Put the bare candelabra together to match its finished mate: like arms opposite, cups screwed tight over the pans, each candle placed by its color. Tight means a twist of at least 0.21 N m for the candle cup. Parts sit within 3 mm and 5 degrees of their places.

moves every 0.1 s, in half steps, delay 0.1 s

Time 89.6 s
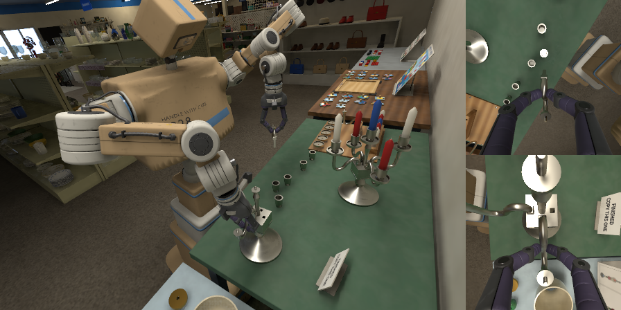C531 R493621355517596521578499438005t500489645i500511646e427538344 L527596446500600501400500508004t500512645i500491646e548508493

R497506503
R498506504
R500506503
R499504501
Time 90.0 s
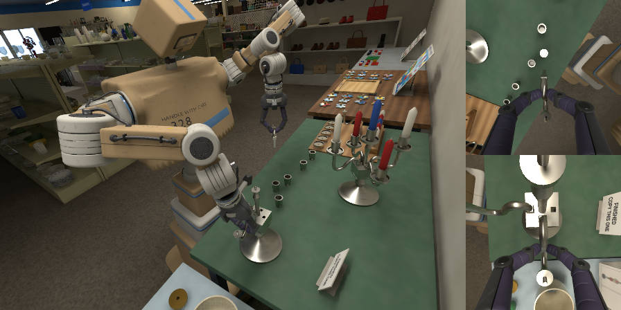C531 R493623355517596521578499438005t500489645i500511646e427539344 L527596446500600501400500508004t500512645i500491646e548508493

R499506501
R500506503
R500506503
R500504503
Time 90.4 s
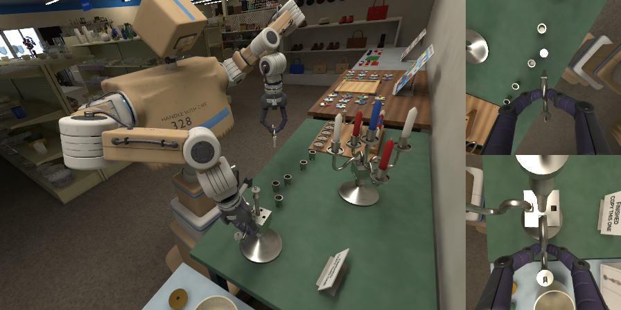C531 R493625355517596521578499438005t500489645i500511646e428540344 L527596446500600501400500508004t500512645i500491646e548508493

R497504503
R498506504
R499496501
hold
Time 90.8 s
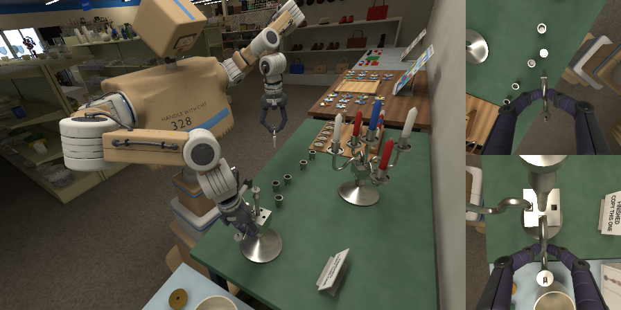C531 R493625355518596521578499438005t500489645i500511646e428541343 L527596446500600501400500508004t500512645i500491646e548508493

hold
hold
hold
hold
hold
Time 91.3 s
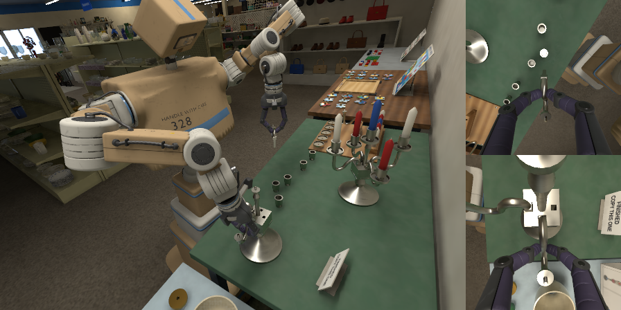C531 R493625355517596521578499438005t500489645i500511646e428541343 L527596446500600501400500508004t500512645i500491646e548508493

R499500501
hold
R497500503
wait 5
R499496501
hold
hold
hold
R497498503t500512494i500481491
Rt500502499i500497499
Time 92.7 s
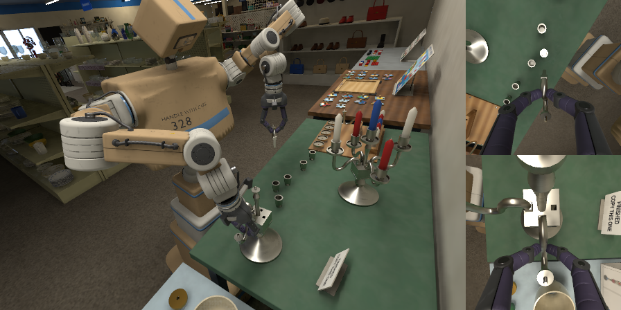C531 R493625355517596521578499438005t500489645i500511646e428541343 L527596446500600501400500508004t500512645i500491646e548508493

Rt500498500i500502500
Rt500497500i500504500
Rt500492500i500508500
Rt500485500i500515500
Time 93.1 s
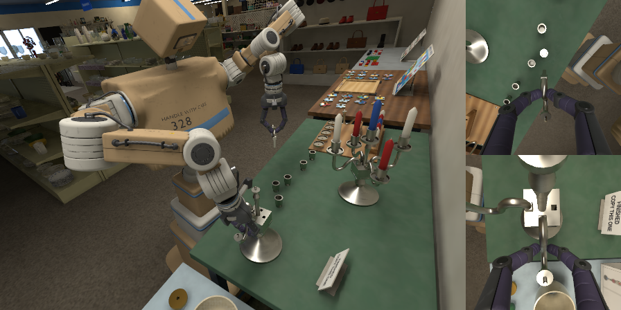C531 R493625355517596521578499438010t500487646i500513646e428541343 L527596446500600501400500508004t500512645i500491646e548508493

Rt500488500i500512500
Rt500493500i500507500
hold
hold
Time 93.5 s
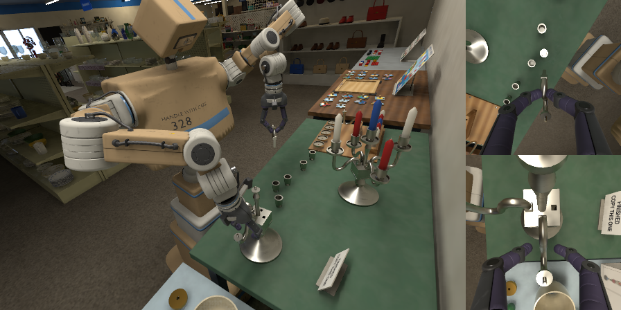C531 R493625355517596521578499438036t500473646i500526646e428541343 L527596446500600501400500508004t500512645i500491646e548508493

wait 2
R499496501
R497492500
R496482498
R493472498
R490462495
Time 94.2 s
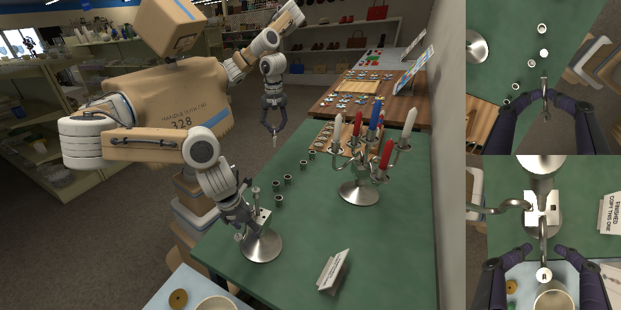C531 R492623354517596521578499438036t500473646i500526646e427540343 L527596446500600501400500508004t500512645i500491646e548508493

R489454494
R486452494
R485450495
R481452493
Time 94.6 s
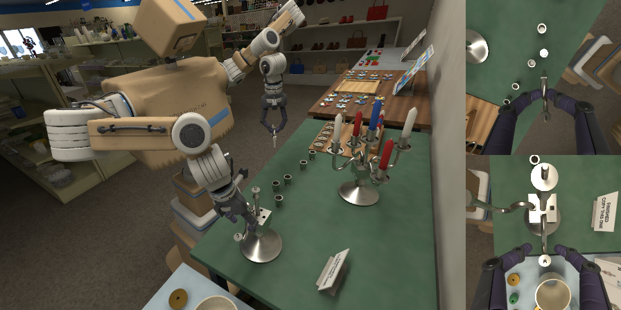C531 R490614353518596521578499438036t500473646i500526646e425535343 L527596446500600501400500508004t500512645i500491646e548508493

R479456495
R479458495497492503500
R478462493496484504500
R476464494494480505500e505466514
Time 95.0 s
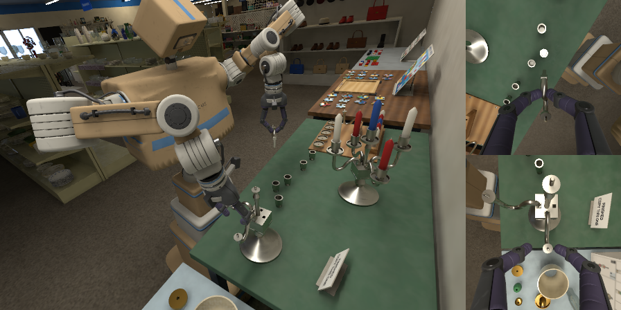C531 R486605351516597520581499441036t500473646i500526646e421530343 L527596446500600501400500508004t500512645i500491646e548508493

R473466497494478505500e501460516
R469470498494478505500e496460517
R466472498494478505500e491466514
R463476498493480504500e488474508
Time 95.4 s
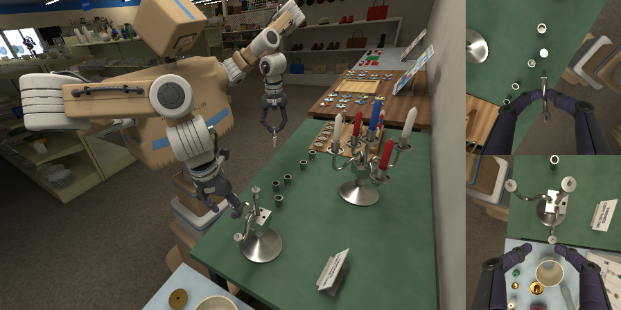C531 R481599350510598518589499454036t500473646i500526646e420522345 L527597446500600501400500508004t500512645i500491646e548508493

R462476499494480503500e486478505
R459482499494480503500e481482503
R456484502493480504500e478478506
R452486503493478504500e473472508
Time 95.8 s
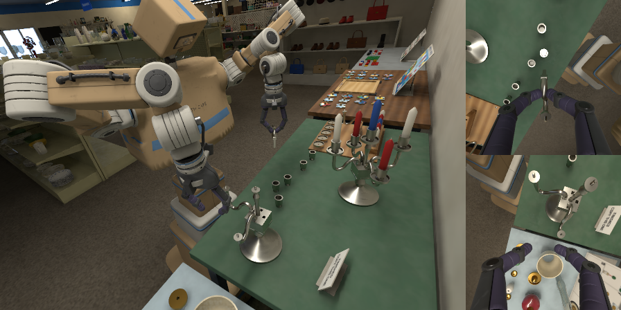C531 R473595349506599514595499467036t500473646i500526646e415517346 L527596446500600501400500508004t500512645i500491646e549508493

R449486506494480503500e470476505
R446488506494480503500
R440490505493480501500
R439494507493478501500
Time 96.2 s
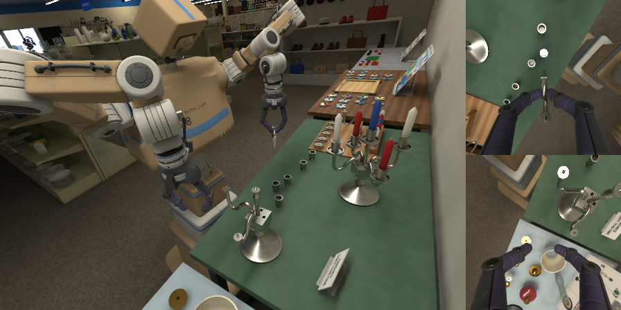C531 R462593350503599510598499482036t500473646i500526646e407512347 L527596446500600501400500508004t500512645i500491646e548508493

R434494508493478504500
R429494510493480504500
R428496513493480501500
R427498512493480501500
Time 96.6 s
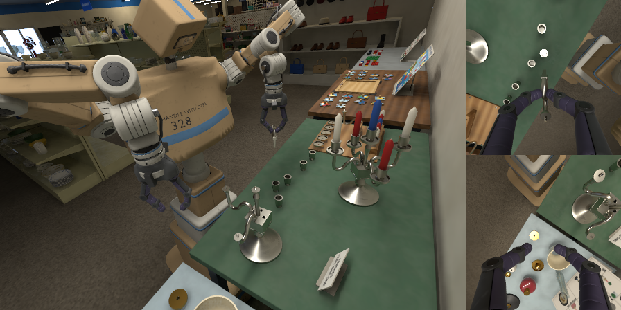C531 R448592351501600504600499497036t500473646i500526646e396511346 L527596446500600501400500508004t500512645i500491646e549508493

R433498512496482501500e447502504
R441498510496486501500
R454500509496490501500
R468500507497492503500
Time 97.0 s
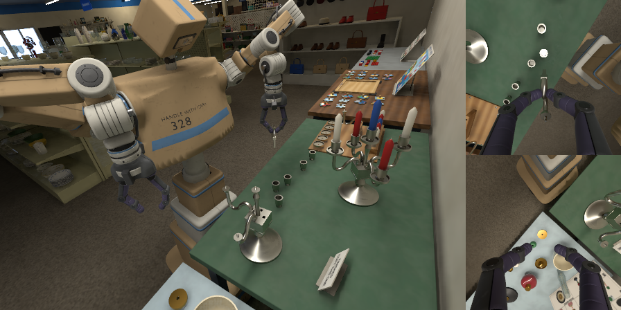C531 R435593352501600500600498509036t500473646i500526646e383512346 L527596446500600501400500508004t500512645i500491646e548508493

R481498506
R491498505
R496498504500500500500
hold
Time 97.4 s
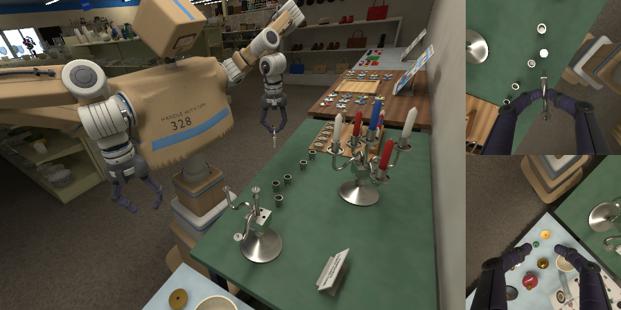C531 R432593353500600500599500512036t500473646i500526646e379513346 L527596446500600501400500508004t500512645i500491646e548508493

hold
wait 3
R501498504
hold
hold
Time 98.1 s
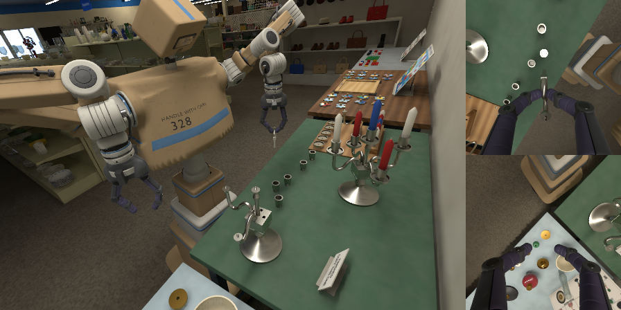C531 R432593353501600500599499512036t500473646i500526646e379513346 L527596446500600501400500508004t500512645i500491646e548508493

hold
B500500497
B501499487
B503497472
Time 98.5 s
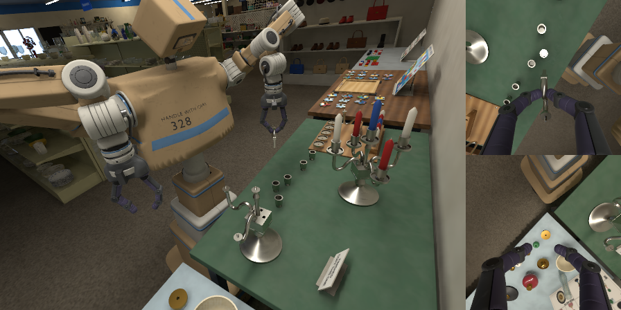C531 R431593353501600500599499511036t500473646i500526646e379513347 L527596446500600501400500509004t500512645i500491646e549508493

B505495457
R499498499 B506494444
B507493434
B508492427
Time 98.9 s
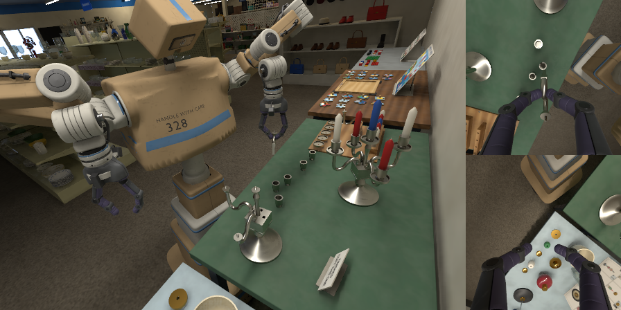C531 R417593352500600500600500498036t500473646i500526646e366513351 L524596431500600501402500522004t500512645i500491646e551508478

B508492425
B508492425
B507492427
B507493434
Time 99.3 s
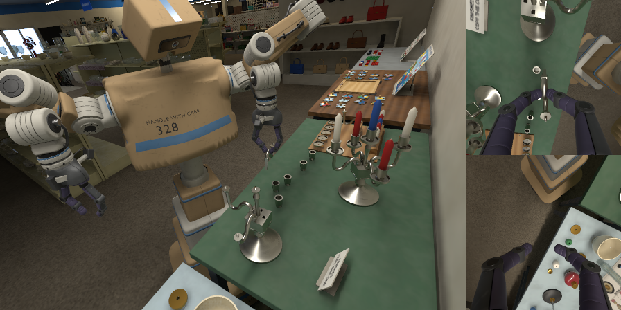C531 R394593354501600500597499476036t500473646i500526646e344513365 L515596408501600501410500543004t500512645i500491646e552508449

B506494443
B505495454
B503496469
B502498483
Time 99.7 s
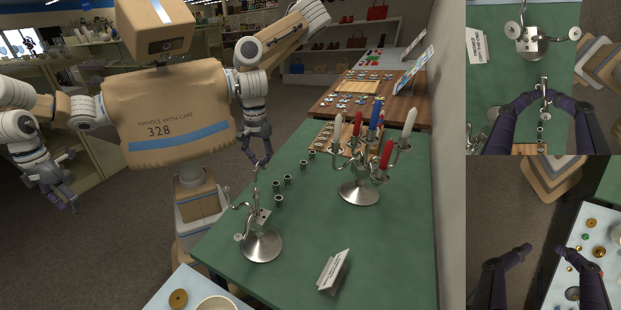C531 R378593359501600499592499462036t500473646i500526646e329513378 L506596394501600501417500556004t500512645i500491646e548508426

hold
hold
hold
hold
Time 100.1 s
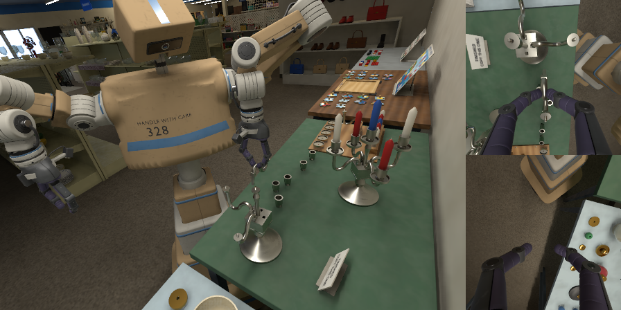C531 R376593360500600499592499460036t500473646i500526646e327513381 L505596392501600501418500557004t500512645i500491646e547508422

L500500500
L500502494501500499500t500469480i500543468
L502506487502500496500
L504512480503500495500
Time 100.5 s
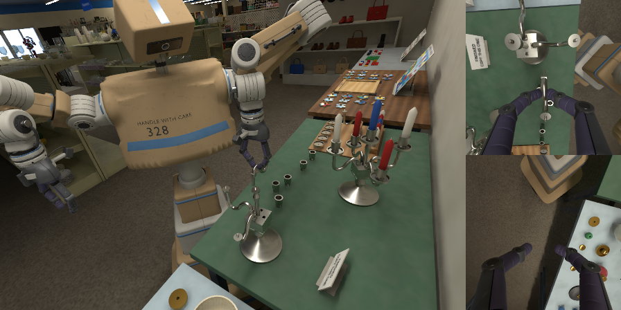C531 R376593360500600499592499460036t500473646i500526646e327513381 L505597391501600502418500557004t500512645i500491646e547508421

L504514478503500495500
L504514478503498495500
L503512479503500495500
L503514479503500495500
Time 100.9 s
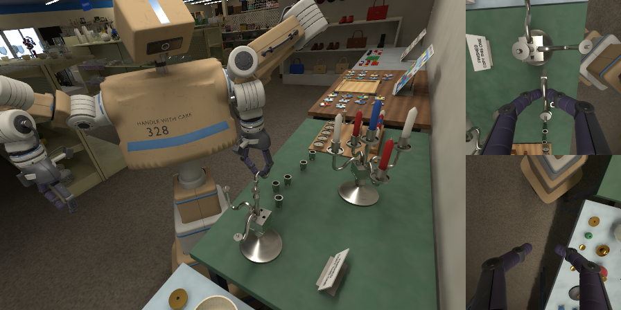C531 R376593360500600499592499460036t500473646i500526646e327513381 L506600386505600504418502557004t500512645i500491646e543510416

L504514478503500495500
L504514478503500495500
L503514479502500496500
L503516479502500496500
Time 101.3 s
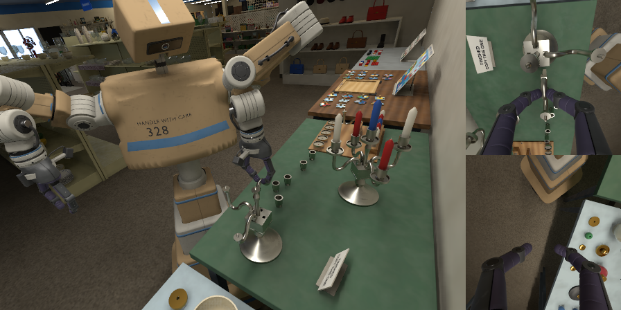C531 R376593360500600499592499460036t500473646i500526646e327513381 L507604381509599507418503557004t500512645i500491646e538512411

L502514482502498496500
L504510483502500496500
L503506489502500496500
L502502493
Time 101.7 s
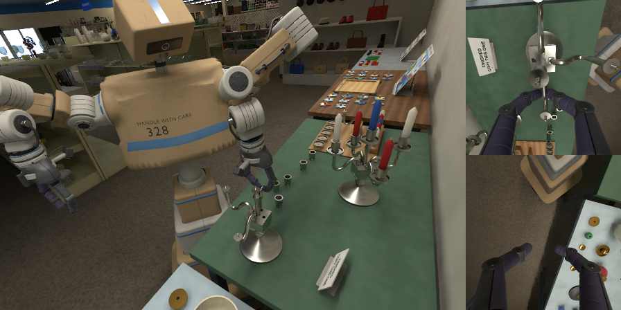C531 R376593360500600499592499460036t500473646i500526646e327513381 L507607377512599509418504557004t500512644i500491646e534514407

hold
hold
hold
L501500504t500476485
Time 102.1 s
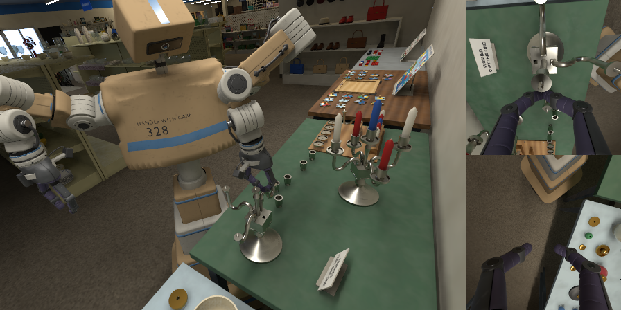C531 R376593360500600499592499460036t500473646i500526646e327513381 L507607376512599509418505557000t500505641i500496644e533514406

Li500538469
L501498501t500505505i500500503
Lt500504505
Lt500502503i500500502
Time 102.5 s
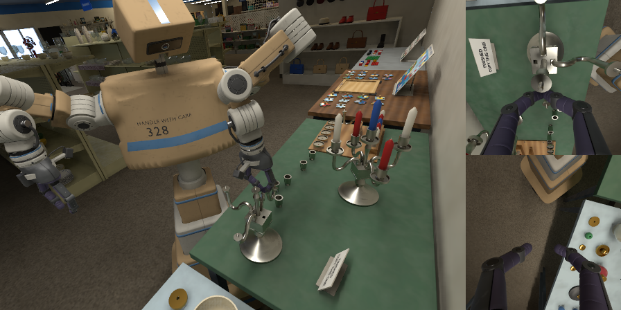C531 R376593360500600499592499460036t500473646i500526646e327513381 L507608376512599509418505557000t500508644i500495646e533515406

L501498504t500497501
Lt500494498i500509496
Lt500482490i500527483
L501498504t500472481i500541467
L504498507499500501500t500469478i500544461
L508496512497500505500i500544462
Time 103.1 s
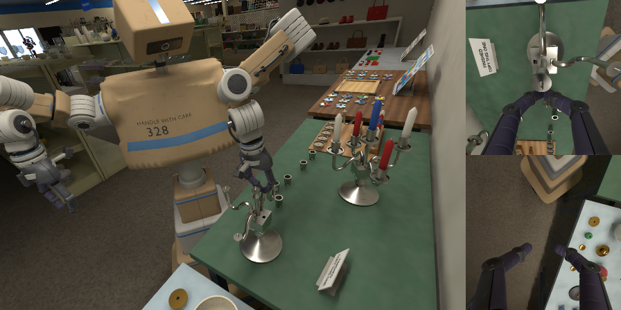C531 R376593360500600499592499460036t500473646i500526646e327513381 L507608376512599509418505557000t500506645i500496646e533515406

L510496518494500508500t500471480
L513496521492500509500
L514496525491500511500
L514496525492500512500
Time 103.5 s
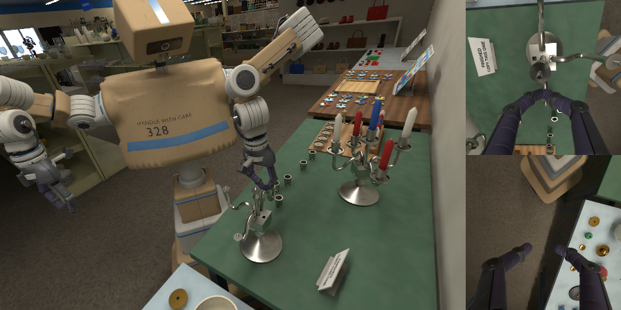C531 R376593360500600500592499460036t500473646i500526646e327513381 L509607379508600505418503557000t500505644i500496646e539514410

L516498526492500512500i500543463
L514500525t500475484i500539470
L513502523t500472481i500543464
L510508520t500472480i500544463
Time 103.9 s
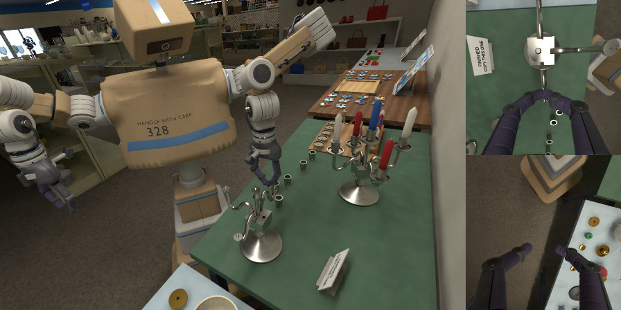C531 R376593360500600499592499460036t500473646i500526646e327513381 L511607383500600500418500557000t500505644i500496646e549515417

L506516513
L504518510
L503516506
L501512504
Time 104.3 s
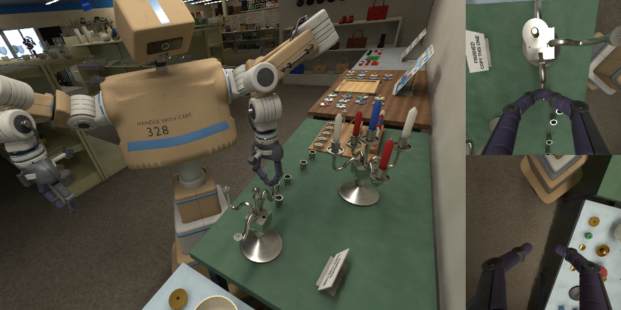C531 R376593360500600500592499460036t500473646i500526646e327513381 L513610386500600500418500557000t500505644i500496646e551517418

L500506503499500501500
hold
hold
hold
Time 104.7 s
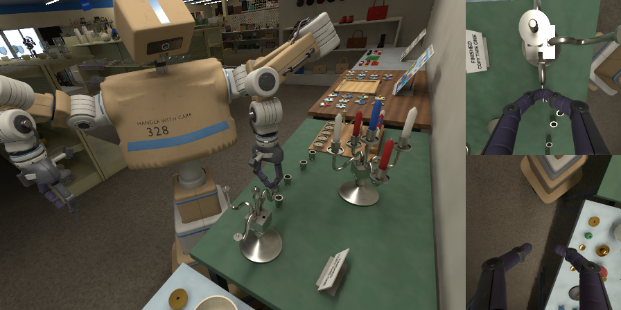C531 R376593360500600499592499460036t500473646i500526646e327513381 L513612386500600500417500556000t500505644i500496646e552519417

hold
L499498501
L500500500
L499500499
L497500497
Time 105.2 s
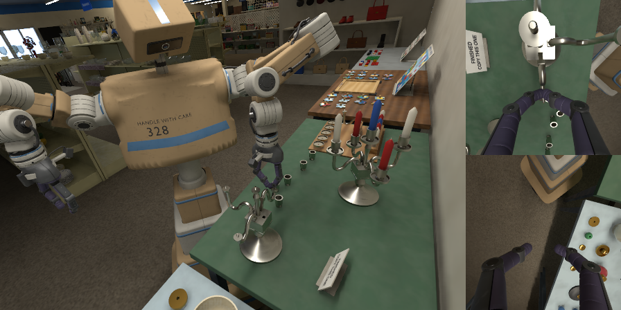C531 R376593360500600499592499460036t500473646i500526646e327513381 L513613386500600500417500556000t500505644i500496646e551519417

L495500497
L495498494
L495498494
L495496494i500545462
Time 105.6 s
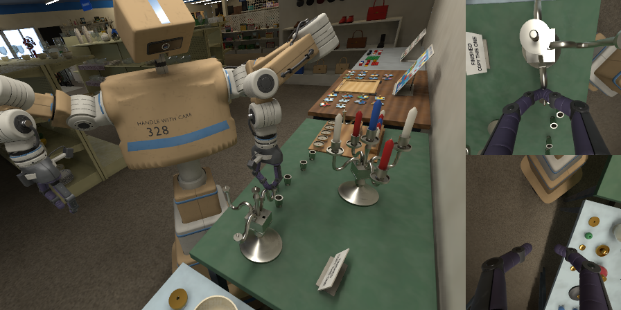C531 R376593360500600499592499460036t500473646i500526646e327513381 L512613385500600500417500556000t500505644i500496646e551519416

L500498503
hold
hold
L499498501
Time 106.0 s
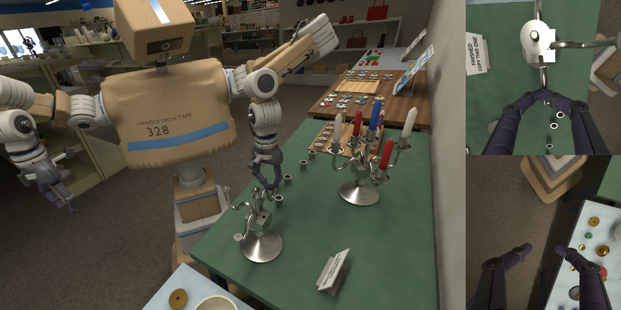C531 R376593360500600500592499460036t500473646i500526646e327513381 L512613385500600500417500556000t500505644i500496646e550519416

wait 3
L497498500
hold
L497496497
L497494497
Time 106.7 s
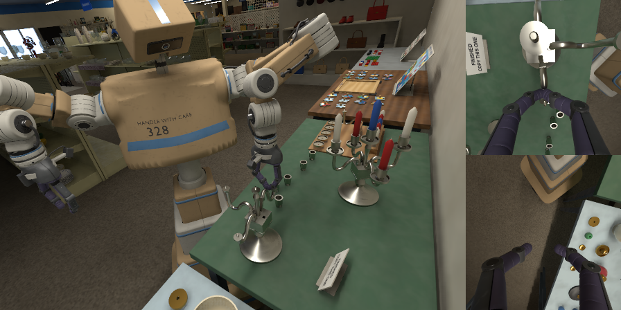C531 R376593360500600499592499460036t500473646i500526646e327513381 L512613385500600500417500556000t500505644i500496646e550519416

L497494497
L497494497
hold
L496494498
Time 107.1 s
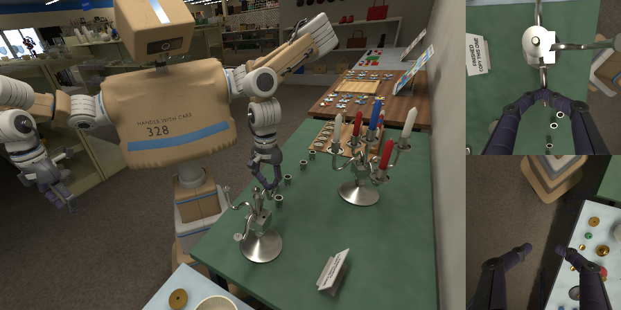C531 R376593360500600499592499460036t500473646i500526646e327513381 L512612384500600500418500557000t500505644i500496646e550518416

hold
L497494497
hold
L499494499
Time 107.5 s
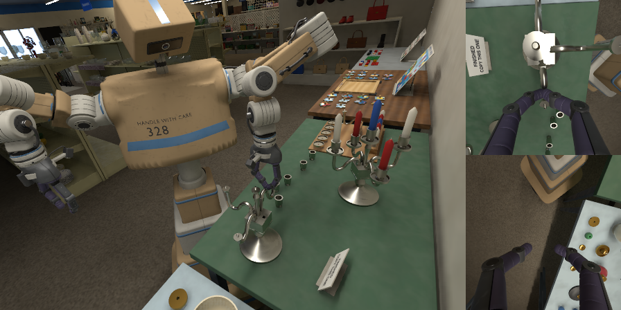C531 R376593360500600499592499460036t500473646i500526646e327513381 L511611383500600500418500557000t500505644i500496646e549518415

L499494499
L499494499t500473482i500544465
L499496499t500478486i500538472
L499496499t500483491i500532480
